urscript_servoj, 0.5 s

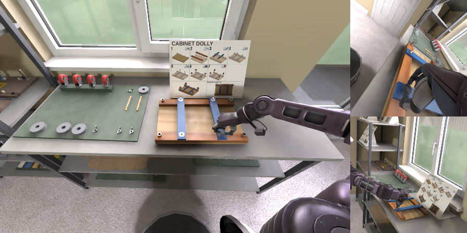R joints 79 84 -100 108 112 -43 -51, 399 -298 60, -1 0 -100, 51 86 0, 10, tips 15 23 91, 15 53 92, 6 37 54, -9 35 48, -18 35 44. Torso joints 576. Base. Head -15 49. Camera 126 -23 554, 63 -17 -75, -26 -97 0
servoj([1.3825, 1.4628, -1.7510, 1.8833, 1.9539, -0.7462, -0.8915])
rq_move(225)
set_thumb([0.015, 0.023, 0.091])
set_index([0.015, 0.053, 0.092])
set_middle([0.006, 0.037, 0.054])
set_ring([-0.009, 0.035, 0.048])
set_little([-0.018, 0.035, 0.044])
set_torso([0.576])
set_base([0.000, 0.000, 0.0000])
set_head([-0.2614, 0.8539])

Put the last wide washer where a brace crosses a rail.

servoj([1.3591, 1.4498, -1.7596, 1.8673, 1.9595, -0.7196, -0.9119])
rq_move(255)
set_thumb([0.015, 0.027, 0.089])
set_index([0.016, 0.046, 0.089])
set_middle([0.006, 0.037, 0.055])
set_ring([-0.009, 0.036, 0.048])
set_head([-0.2593, 0.8542])
